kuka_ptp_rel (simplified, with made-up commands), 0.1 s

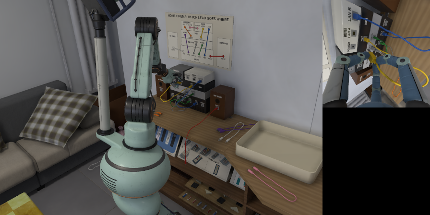R joints -36 20 118 -97 29 -43, 505 248 248, 71 -1 -71, -68 26 -69, 13, tips 0 -27 146, 8 4 137, -7 4 137. Torso joints 277. Base. Camera -715 -866 923, 61 65 -45, 70 -71 -7

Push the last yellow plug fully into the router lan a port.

PTP_REL {A1 1.64, A2 0.87, A3 -0.90, A4 -3.46, A5 -0.97, A6 -1.51}
GRIP(0.3)
